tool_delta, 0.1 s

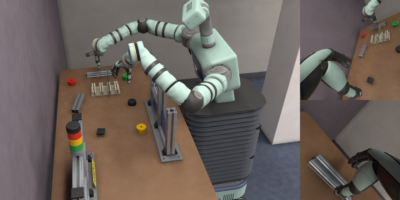R -327 1060 1878, 1 100 -1, -25 1 97, 62, tips 13 2 104, 18 76 106, 4 76 105. L -118 784 1269, 2 100 9, 81 4 -59, 63, tips 5 -4 104, 18 -84 106, 3 -75 106. Base. Camera 1142, 0 58 81, 100 0 0

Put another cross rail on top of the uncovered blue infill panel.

R499507518499500506500t500500500i500500500m500500500 L500500500t500500500i501499500m500500500 B500500500
